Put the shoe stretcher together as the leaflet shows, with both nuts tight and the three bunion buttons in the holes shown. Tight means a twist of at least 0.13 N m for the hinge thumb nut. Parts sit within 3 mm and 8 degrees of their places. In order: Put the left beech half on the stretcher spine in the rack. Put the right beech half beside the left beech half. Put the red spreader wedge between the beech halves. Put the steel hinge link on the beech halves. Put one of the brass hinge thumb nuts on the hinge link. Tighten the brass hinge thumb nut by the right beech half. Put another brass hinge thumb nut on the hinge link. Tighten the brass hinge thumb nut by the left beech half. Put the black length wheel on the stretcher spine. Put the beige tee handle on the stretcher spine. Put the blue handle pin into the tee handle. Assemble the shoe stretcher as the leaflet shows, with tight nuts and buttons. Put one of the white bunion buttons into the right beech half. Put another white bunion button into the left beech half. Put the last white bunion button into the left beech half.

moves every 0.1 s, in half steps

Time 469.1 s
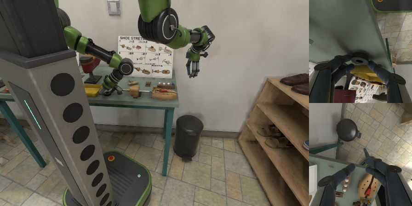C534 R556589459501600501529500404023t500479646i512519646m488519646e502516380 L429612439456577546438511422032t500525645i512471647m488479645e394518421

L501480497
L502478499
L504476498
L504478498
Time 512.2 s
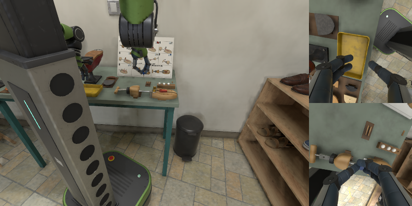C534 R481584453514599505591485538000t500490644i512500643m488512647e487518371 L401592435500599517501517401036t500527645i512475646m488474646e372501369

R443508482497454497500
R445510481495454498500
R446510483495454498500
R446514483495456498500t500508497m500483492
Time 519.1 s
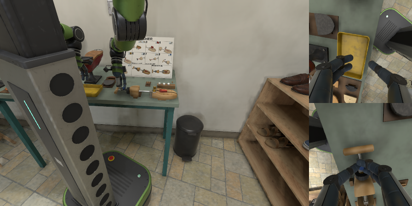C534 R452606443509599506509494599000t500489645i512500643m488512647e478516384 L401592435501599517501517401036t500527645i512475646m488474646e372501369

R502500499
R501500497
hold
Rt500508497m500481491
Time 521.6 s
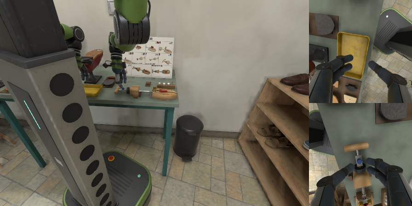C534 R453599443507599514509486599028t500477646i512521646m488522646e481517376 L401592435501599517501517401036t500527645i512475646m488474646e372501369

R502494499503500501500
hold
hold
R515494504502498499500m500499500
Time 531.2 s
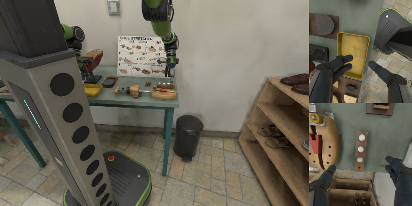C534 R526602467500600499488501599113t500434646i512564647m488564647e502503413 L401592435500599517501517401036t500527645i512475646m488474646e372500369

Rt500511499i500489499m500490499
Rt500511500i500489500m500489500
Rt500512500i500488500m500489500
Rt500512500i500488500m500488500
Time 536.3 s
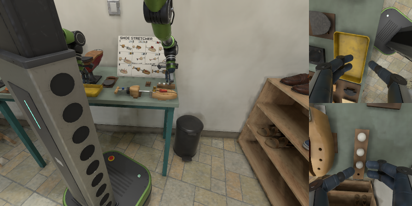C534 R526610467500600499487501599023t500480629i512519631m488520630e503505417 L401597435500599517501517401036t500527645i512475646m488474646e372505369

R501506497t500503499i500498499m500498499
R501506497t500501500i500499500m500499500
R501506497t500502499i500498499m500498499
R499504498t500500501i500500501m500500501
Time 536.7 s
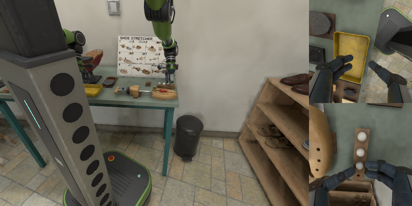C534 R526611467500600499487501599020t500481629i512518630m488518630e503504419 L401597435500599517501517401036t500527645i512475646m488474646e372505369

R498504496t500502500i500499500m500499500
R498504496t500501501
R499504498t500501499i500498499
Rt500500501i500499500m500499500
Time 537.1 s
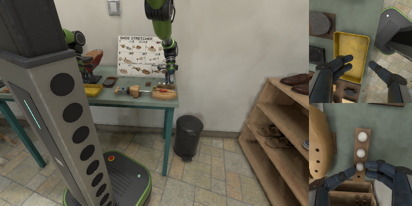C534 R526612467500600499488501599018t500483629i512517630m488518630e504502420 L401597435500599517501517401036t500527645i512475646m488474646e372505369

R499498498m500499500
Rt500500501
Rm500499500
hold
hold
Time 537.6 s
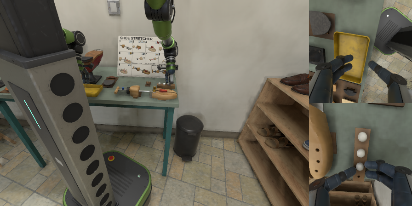C534 R526612467500600499488501599017t500483630i512517630m488517630e504503420 L401597435500599517501517401036t500527645i512475646m488474646e372505369

hold
R500500500497500499500
R499498498496500500500t500499500e519434569
R499496498496500500500e517436565
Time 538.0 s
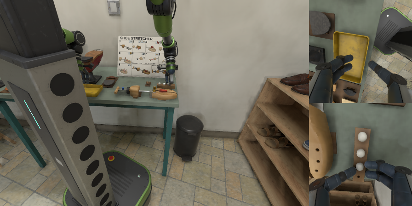C534 R526612467500600497487503599017t500483629i512517630m488517630e505498425 L401597435500599517501517401036t500527645i512475646m488474646e372505369

R498496496
hold
hold
hold
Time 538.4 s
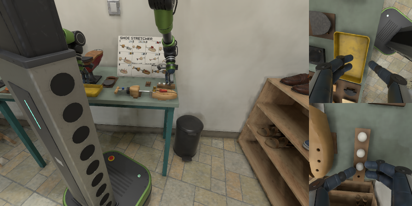C534 R526612467500600497488503599018t500482629i512517630m488517630e506493430 L401597435500599517501517401036t500527645i512475646m488474646e372505369

hold
hold
Rt500504500i500496500m500496500
Rt500505500i500495500
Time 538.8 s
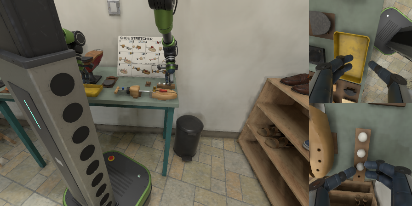C534 R526612467500600497488503599015t500483629i512515631m488515630e506493430 L401597435500599517501517401036t500527645i512475646m488474646e372505369

Rt500505500i500495500m500495500
Rt500505500i500495500m500495500
Rt500499500i500498500m500495500
Rt500499500i500500499m500495501
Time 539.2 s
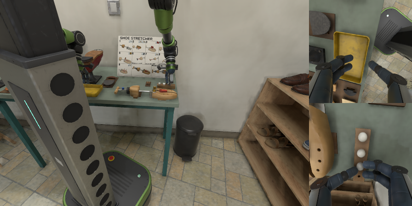C534 R526611467500600497488503599008t500486630i512513631m488510630e506493430 L401597435500599517501517401036t500527645i512475646m488474646e372505369

Ri500500499m500495500
Rm500495500
Rt500503499i500498500m500500499
Rt500504498i500496499m500500499
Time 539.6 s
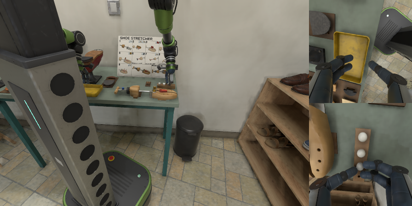C534 R526612467500600497488503599007t500486630i512513631m488506630e506493430 L401597435500599517501517401036t500527645i512475646m488474646e372505369

hold
Rt500504498i500495498m500499499
Rt500504498
Rt500504498i500494497m500498499
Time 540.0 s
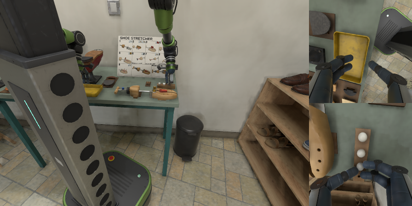C534 R526612467500600497488503599005t500487629i512513631m488506629e506493430 L401597435500599517501517401036t500527645i512475646m488474646e372505369

Rt500505498
Rt500504498
hold
Ri500493496
hold
Re493524479
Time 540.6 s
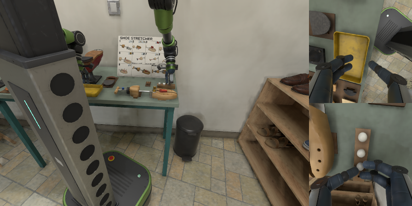C534 R526612467500600497488503599004t500488629i512513631m488504629e506493430 L401597435500599517501517401036t500527645i512475646m488474646e372505369

R499496498e488542459
R498494496
R498492496
R498492496
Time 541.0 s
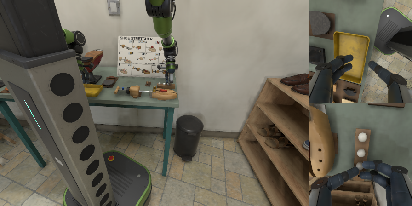C534 R526611467500600497488503599003t500489628i512512631m488504629e504500423 L401597435500599517501517401036t500527645i512475646m488474646e372505369

R501492497t500503499i500493496
hold
hold
R499498498
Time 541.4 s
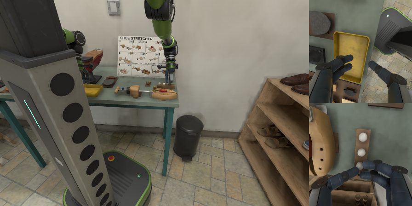C534 R526610467500600497488503599003t500489628i512512631m488504629e504502421 L401597435500599517501517401036t500527645i512475646m488474646e372505369

Rt500503499
hold
hold
hold
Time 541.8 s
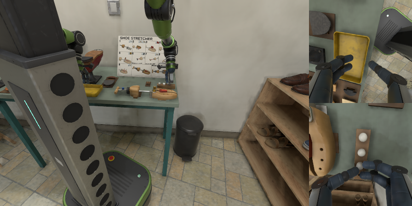C534 R526610467500600497488503599003t500489629i512512631m488504629e504502421 L401597435500599517501517401036t500527645i512475646m488474646e372505369

R500494500
hold
R500494500
R501496497
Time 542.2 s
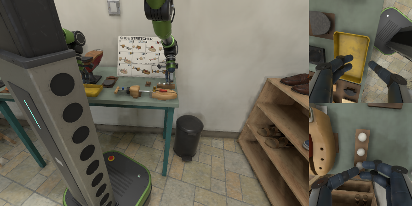C534 R526609467500600497488503599003t500489629i512512631m488504629e503503420 L401597435500599517501517401036t500527645i512475646m488474646e372505369

hold
hold
R499498498
Rt500503499i500492495m500499499
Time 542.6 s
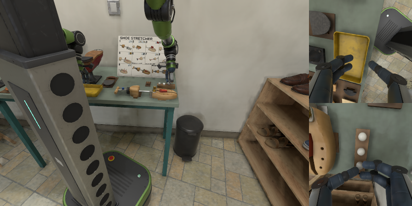C534 R526609467500600497488503599003t500489629i512512631m488504629e503503420 L401597435500599517501517401036t500527645i512475646m488474646e372505369

hold
R499496498
R499494498
R499492498
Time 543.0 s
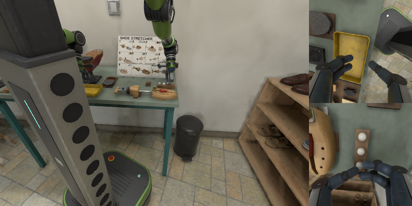C534 R526609467500600497488503599003t500488629i512512630m488504628e503503419 L401597435500599517501517401036t500527645i512475646m488474646e372505369

hold
R499494498
hold
hold
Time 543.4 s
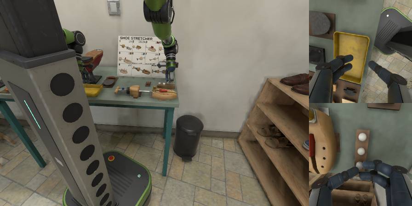C534 R526608467500600497488503599003t500488629i512512630m488504628e503504418 L401597435500599517501517401036t500527645i512475646m488474646e372505369

hold
R499496498
R499494498
R499492498
R498490496
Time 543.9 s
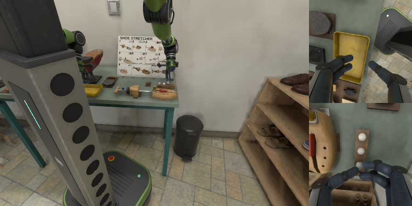C534 R526607467500600497488503599003t500488629i512512630m488504628e503505417 L401597435500599517501517401036t500527645i512475646m488474646e372505369

hold
hold
hold
hold
R498494496500494500500
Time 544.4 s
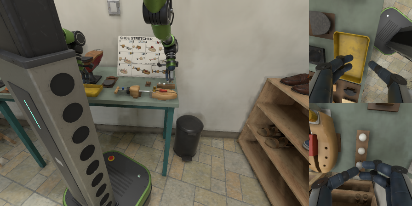C534 R526606467500600497487503599003t500488629i512512630m488504628e502506416 L401597435500599517501517401036t500527645i512475646m488474646e372505369

R496488491498490501500
R493484485498484501500
R491482480498478501500
R490484478498472501500
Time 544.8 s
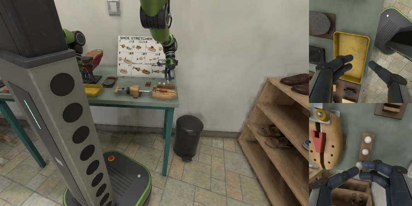C534 R525604464500600496477504597003t500488629i512512630m488504628e500510411 L401597435500599517501517401036t500527645i512475646m488474646e372505369

R489488476498468501500
R488492475498468501500
R488494475499468503500
R488496475499468503500
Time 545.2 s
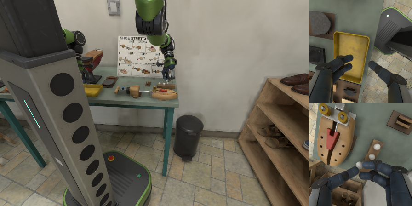C534 R523602460500600495458505590003t500488629i512512630m488504628e496514403 L401597435500599517501517401036t500527645i512475646m488474646e372505369

R487498473499468503500
R487500473498466501500
R487500473498466501500
R488502475500466500500
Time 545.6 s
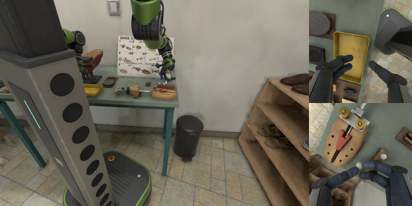C534 R521602456500600493440505580003t500488629i512512630m488504628e493517395 L401597435500599517501517401036t500527645i512475646m488474646e372505369

R486502475500468500500
R488502475498468501500
R488504475499468503500
R490506474499470503500
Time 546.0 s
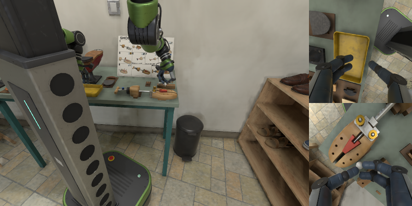C534 R519603452500600493425505566003t500488629i512512630m488504628e491520388 L401597435500599517501517401036t500527645i512475646m488474646e372505369

R490508478499472503500
R492508482500478500500
R492510488500482500500
R495508494
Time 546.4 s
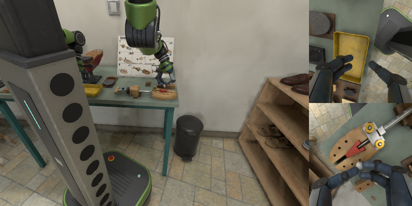C534 R517605449501600493417505555003t500488629i512512630m488504628e490521383 L401597435500599517501517401036t500527645i512475646m488474646e372505369

R498504496
hold
hold
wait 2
R497500497503500501500
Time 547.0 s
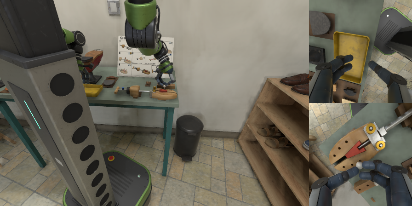C534 R517605449501600492416505554003t500488629i512512630m488504628e489521382 L401597435500599517501517401036t500527645i512475646m488474646e372505369

R496500495503500503500
R496500495505500502500
R498500496
R499502498503500501500
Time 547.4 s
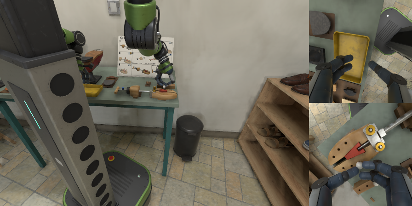C534 R517605448500600495416502554003t500488629i512512630m488504628e489522380 L401597435500599517501517401036t500527645i512475646m488474646e372505369

R499504498
R499504498
R499504498
R499504498
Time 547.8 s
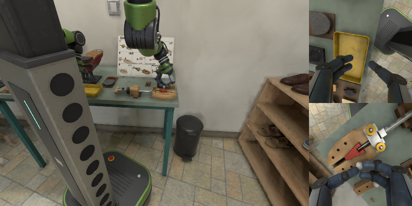C534 R517606448499600495416502554002t500488629i512511630m488504628e489522380 L401597435500599517501517401036t500527645i512475646m488474646e372505369

R499506498t500503499
R499506498
R500498500
R500494500
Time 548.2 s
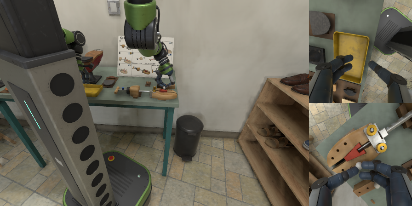C534 R517607448499600495416502554003t500487630i512510629m488504628e489522380 L401597435500599517501517401036t500527645i512475646m488474646e372505369

hold
hold
hold
hold
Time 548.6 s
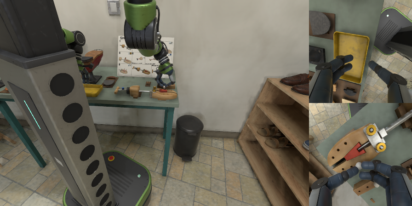C534 R517606448499600495416502554003t500487630i512510629m488504628e489522380 L401597435500599517501517401036t500527645i512475646m488474646e372505369

R497498499499500498500
R497498499497500495500
R496498500495500489500
R497498499494500487500t500505497i500495497
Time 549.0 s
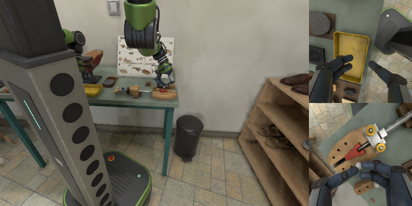C534 R517606448503600493416506554003t500487630i512510629m488504628e489522381 L401597435500599517501517401036t500527645i512475646m488474646e372505369

R497498499494500487500
R497498499495500489500
R497500499496500491500
R499502498
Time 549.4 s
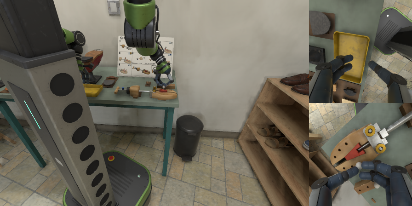C534 R516606448510599490417514554000t500489629i512509628m488504628e488521383 L401597435500599517501517401036t500527645i512475646m488474646e372505369

R499502498
R499502498t500503498i500499501m500499500
R499504498t500500502i500502504m500500503
R499498498t500502502i500500504
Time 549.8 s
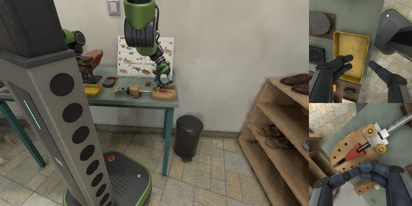C534 R516607448510599490417514554000t500492628i512507629m488504630e488521384 L401597435500599517501517401036t500527645i512475646m488474646e372505369

Rt500502502i500498503
Rt500501500i500500501m500499500
Rt500503498i500497499m500497498
Rt500505496i500496497m500496497
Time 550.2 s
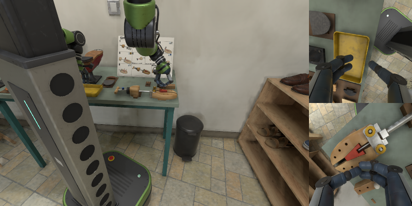C534 R516606448510599490417514554000t500494629i512505630m488503630e488521383 L401597435500599517501517401036t500527645i512475646m488474646e372505369

Rt500505497
Ri500497498
Ri500498499
hold
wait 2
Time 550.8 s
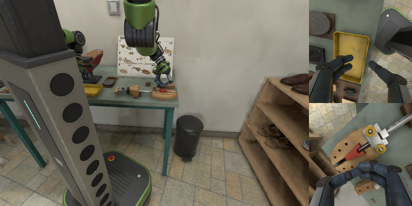C534 R516606448510599490417514554000t500495628i512504629m488503630e488521383 L401597435500599517501517401036t500527645i512475646m488474646e372505369

hold
hold
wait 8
R500492500
R499484503t500499500i500501500m500501500
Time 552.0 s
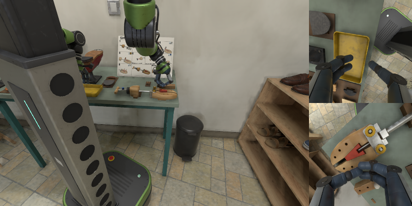C534 R516606448510599490417514554000t500495628i512504629m488503630e488521383 L401597435500599517501517401036t500527645i512475646m488474646e372505369

R496478506503496501500t500492501i500508501m500509501
R493478508508492503500t500487501i500513501m500513500
R492482506514484507500t500487501i500513501m500513501
R494490505519478509500
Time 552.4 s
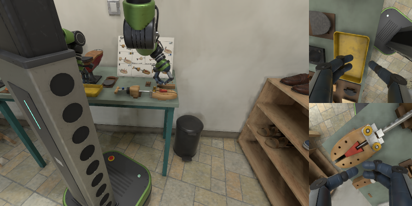C534 R515602449509599494414510550012t500485629i512514630m488513630e488522380 L401597435500599517501517401036t500527645i512475646m488474646e372505369

R495494504522474510500
R495496504525474511500m500502500
R494496505525474511500
R494496505525474511500
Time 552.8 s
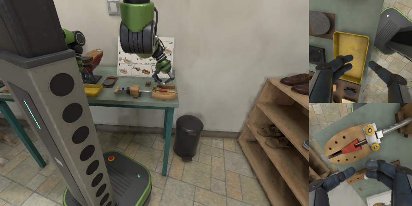C534 R514602451502600509407498537020t500481629i512518631m488517631e487523370 L401597435500599517501517401036t500527645i512475646m488474646e372505369

R494498505525474511500
R494500507525474511500
R493502508525474511500
R492504510525474511500
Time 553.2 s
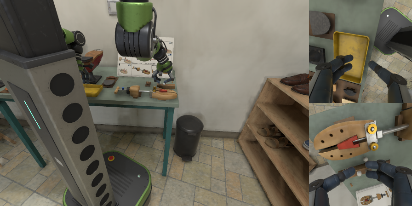C534 R513602453493597524403488520020t500481629i512518631m488518631e486523361 L401597435500599517501517401036t500527645i512475646m488474646e372505369

R490508511525474511500
R490512511527474510500
R491514509524476509500
R491514509521478508500
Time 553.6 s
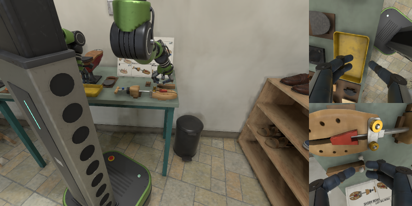C534 R511603455482592536402480501021t500481629i512518631m488518631e485523356 L401597435500599517501517401036t500527645i512475646m488474646e372505369

R493514508517482508500
R494512507514486507500
hold
R499502503504496500500
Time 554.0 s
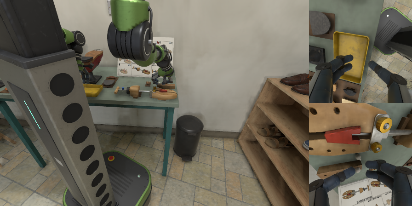C534 R510606457474587542403476490021t500481629i512518631m488518631e484523355 L401597435500599517501517401036t500527645i512475646m488474646e372505369

hold
hold
hold
Rt500503502i500497501m500497501
hold
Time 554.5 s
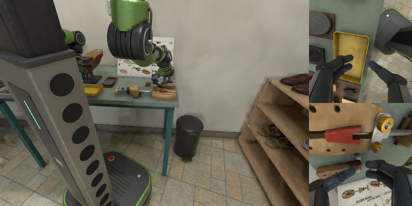C534 R510606457474587542403477489019t500482630i512517631m488517631e484523355 L401597435500599517501517401036t500527645i512475646m488474646e372505369

hold
Rt500503502i500497501m500497501
Rt500503502i500497501m500497501
hold
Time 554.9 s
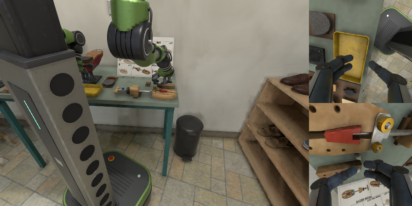C534 R510606457474587542403477489012t500485633i512514632m488513632e484523355 L401597435500599517501517401036t500527645i512475646m488474646e372505369

Rt500503502i500497501m500497501
Rt500503502i500497501m500498501
Rm500499501
Rt500503502i500497501m500500502
